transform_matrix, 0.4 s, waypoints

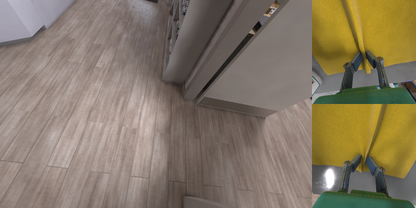R 511 -68 334, 0 0 -100, 100 4 1, 15. L 501 160 334, 0 0 -100, -100 -4 0, 10. Base. Camera -3029 -1568 853, 7 53 -85, 97 17 19
right matrix: -0.040 0.999 0.005 0.511 0.999 0.040 0.005 -0.068 0.005 0.005 -1.000 0.334; gripper: 0.015
left matrix: 0.042 -0.999 0.002 0.501 -0.999 -0.042 -0.001 0.160 0.001 -0.002 -1.000 0.334; gripper: 0.010
base: 0.000 0.000 0.000

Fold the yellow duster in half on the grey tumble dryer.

right matrix: -0.040 0.999 0.004 0.511 0.999 0.040 0.005 -0.067 0.005 0.004 -1.000 0.332; gripper: 0.006
left matrix: 0.042 -0.999 0.000 0.501 -0.999 -0.042 0.000 0.163 0.000 0.000 -1.000 0.332; gripper: 0.006
